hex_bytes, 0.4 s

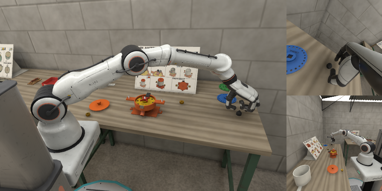R 462 595 767, 0 100 0, 95 0 -30, 20, tips 24 37 154, 24 96 156, 9 61 105, -14 57 94, -31 55 85. Base. Camera 627, -4 52 86, 100 7 0

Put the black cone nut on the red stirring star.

8147F7804800800800DA2800800800800800800800800800800800800800800800800800800
